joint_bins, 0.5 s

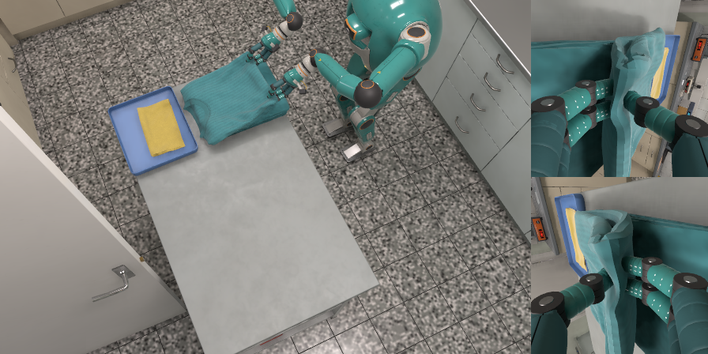R joints 89 52 -72 120 -153 85 91, 579 -94 112, 82 1 -57, -57 0 -82, 3, tips 0 -11 144, 12 9 145, -12 9 145. L joints 109 55 -96 122 32 -77 -72, 576 100 115, 82 0 -57, 57 1 82, 3, tips 0 10 143, 12 -9 145, -12 -10 145. Torso joints 444. Base. Camera 1048 1080 1794, -16 -37 -92, -90 43 -1

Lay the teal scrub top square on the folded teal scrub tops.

121 127 116 142 114 136 143 0 128 128 128 128 128 128 128 128 128 121 123 120 141 116 116 143 0 128 128 128 128 128 128 128 128 128 128 128 128 128
